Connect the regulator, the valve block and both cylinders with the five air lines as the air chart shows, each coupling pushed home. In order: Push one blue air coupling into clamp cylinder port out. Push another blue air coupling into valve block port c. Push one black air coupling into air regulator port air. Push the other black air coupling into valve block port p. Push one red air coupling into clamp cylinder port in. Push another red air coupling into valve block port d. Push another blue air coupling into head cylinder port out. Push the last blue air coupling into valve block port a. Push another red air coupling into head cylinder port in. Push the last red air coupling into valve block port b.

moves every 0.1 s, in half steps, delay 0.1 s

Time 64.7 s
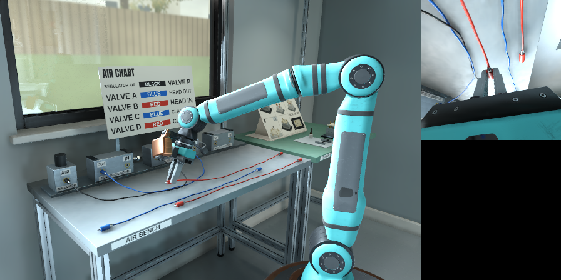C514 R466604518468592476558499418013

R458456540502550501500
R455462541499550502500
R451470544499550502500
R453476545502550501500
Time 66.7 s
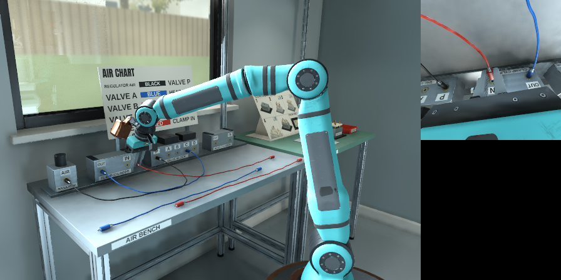C514 R427604553470592526434500425013

R481522522
R485514518500508500500
R492506512
hold
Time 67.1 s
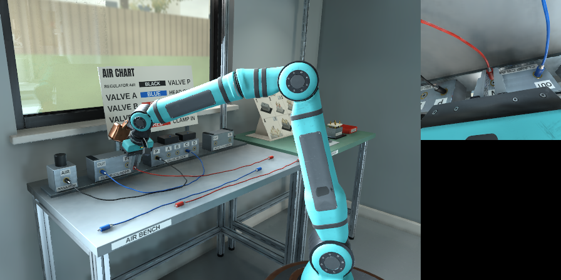C514 R424607556472592528429500429013

hold
hold
hold
R495498506
R490498513
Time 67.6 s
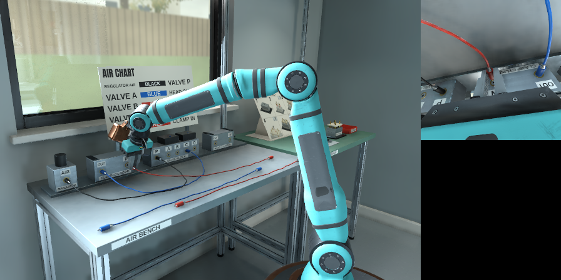C514 R423607556472592528429500429013

R486498516
R489496515
R491496511
R491496511
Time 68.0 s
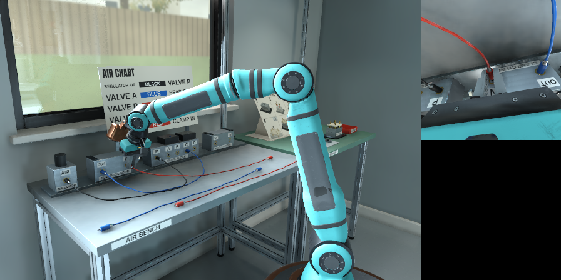C514 R421607559472592528429500429013

R490498513
R490496513
R487496514
R487498514
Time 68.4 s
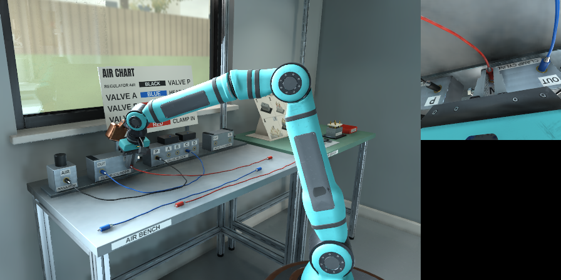C514 R420607560473592528429501430013

R487498514
R487498514
hold
hold
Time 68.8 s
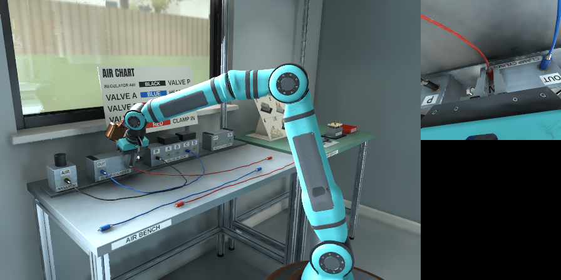C514 R419607561473592528429501429013

R497498503
R503496497
hold
R503496497
hold
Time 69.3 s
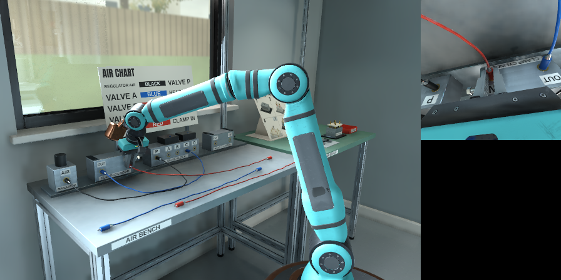C514 R419607561472592528429500429013

hold
R504496500499500502513
hold
hold
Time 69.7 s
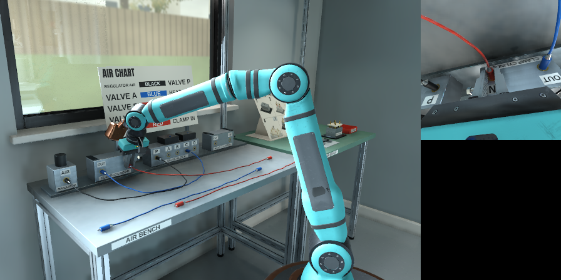C514 R419607561472592528429500429026

R503498499500500500500
R503498499
hold
hold
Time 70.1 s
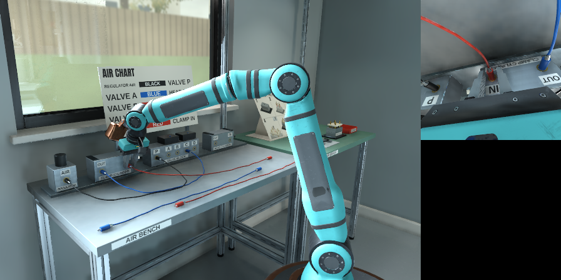C514 R419607561472592528429500429026

R504484500
R508470497
R520450494500504500500
R539438491500510500500
R572436496500520500500
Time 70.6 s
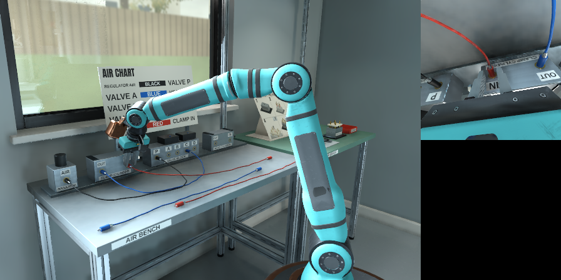C514 R421603560472592529428500430026

R601442505500530500500
R623456519500536500500
R633470537500540500510
R636482549500542500500
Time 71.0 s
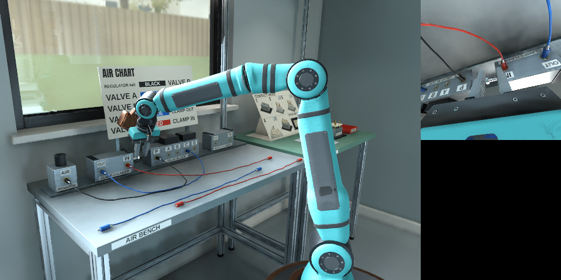C514 R439594562478592533417500445032

R637488556500542500500
R638492559501542498500
R637496561501542498500
R636496562501542498500
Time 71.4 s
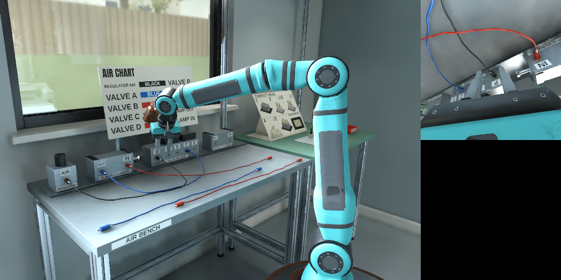C514 R461593571486592537406499465036

R637498565501542498500
R635498566503542499500
R635500566503540499500
R635500566501540498500
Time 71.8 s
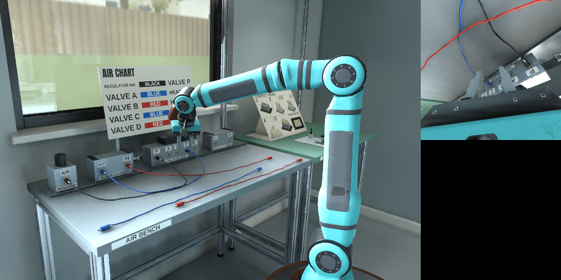C514 R479593580493592540401499485036

R635500566501540498500
R635500566501542498500
R635500566501542498500
R635502566501542498500
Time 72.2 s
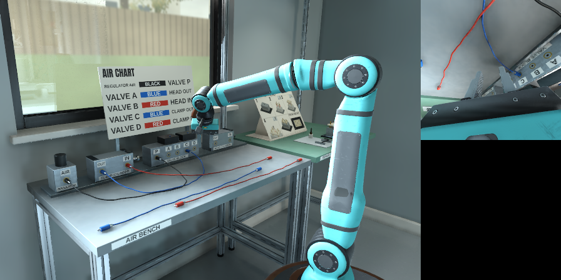C514 R503593592504592540401500511036

R632502567501540498500
R632502567501540498500
R632504567501540498500
R633504565501542498500
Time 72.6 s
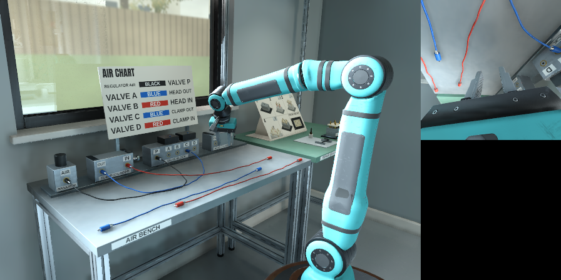C514 R522594602512592538405500530036

R633506565501542498500
R633508565503542499500
R631510564503540499500
R629514564501540498500
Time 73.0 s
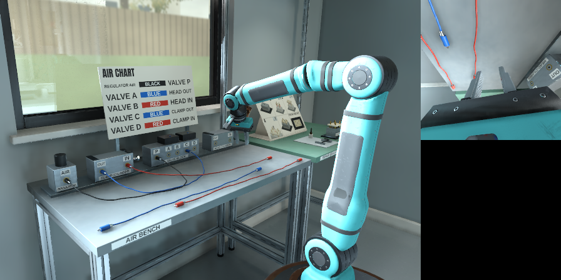C514 R545595614521592534415499553036

R622520560501538498500
R607532554501536498500
R592540544501530498500
R572542535501524498500
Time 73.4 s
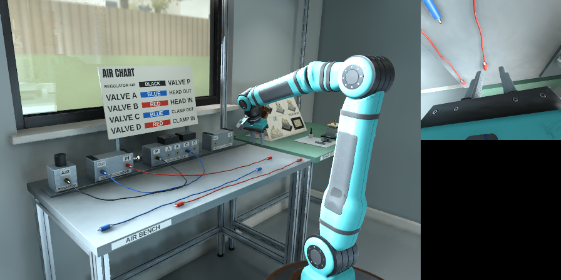C514 R563600623527592529428500569036

R554540527501518498500
R536532518
R523522513501506498500
R513512506
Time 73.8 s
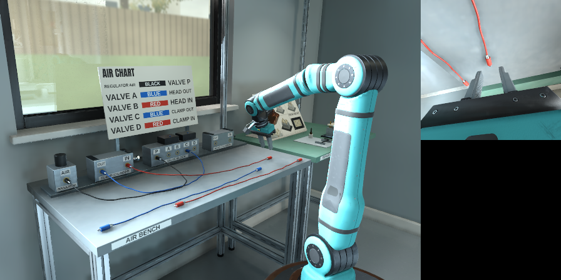C514 R570605626530592527433500574036

hold
R503502499
hold
hold
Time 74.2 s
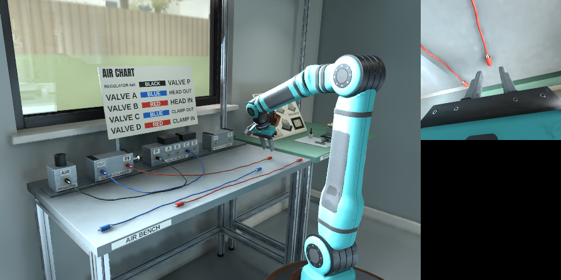C514 R571607627530591527434500575036

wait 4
R499498497
hold
hold
hold
R503516497500500500492
R507534499500502500500
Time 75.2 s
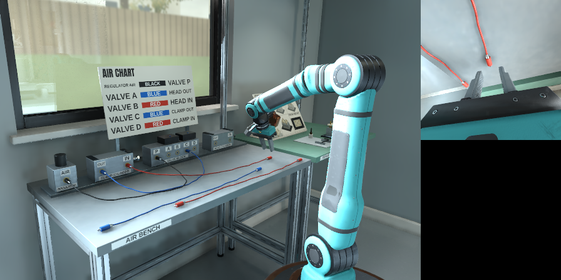C514 R571608627531591527434500575028

R507546499
R504548500
R503540497
R503532497
